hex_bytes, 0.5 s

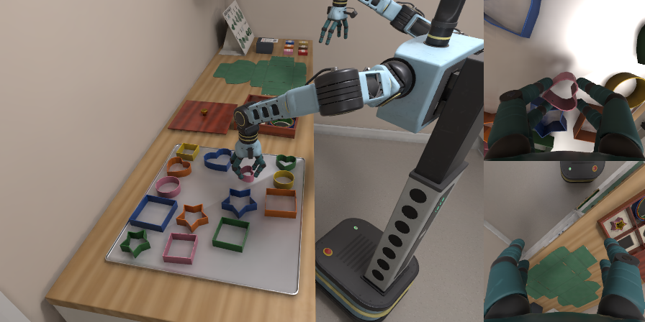R 414 428 1421, 0 100 0, -78 0 -63, 112, tips 19 -66 131, 19 66 131, -19 66 131, -19 -66 131. L 16 674 781, -1 100 1, 99 0 17, 33, tips 19 24 130, 19 -25 131, -19 -24 131, -19 25 130. Base. Camera 1589, 0 63 78, 100 0 0

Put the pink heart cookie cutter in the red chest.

8008008008008008000008008008008008008008008008008008008009218357237F47FE603D7B8018258098007C280E8007C2819800834810800800800
